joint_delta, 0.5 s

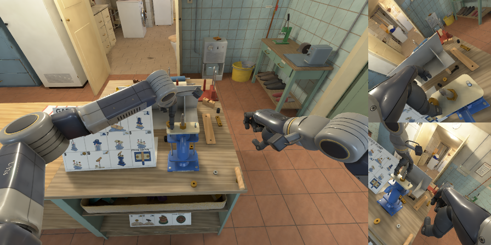R joints 75 72 -73 124 63 -63 30, 469 -200 331, 25 18 -95, 91 27 30, 20, tips 17 22 106, 17 71 108, 6 43 74, -10 40 66, -21 39 60. L joints 17 85 -82 74 52 -76 59, 626 47 267, -1 0 -100, -100 -2 1, 78, tips 16 4 124, 24 -89 126, 6 -89 125, -10 -40 66, -21 -39 59. Torso joints 669. Base. Head 0 43. Camera 115 -1 716, 73 0 -68, 0 -100 0

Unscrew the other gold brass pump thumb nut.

R497500499500497499503501t500499500i500501500m500500499r500500500l500500500 L487506498454506522480485t498484500i500499500m499500500r500500500l500500500 B500500500
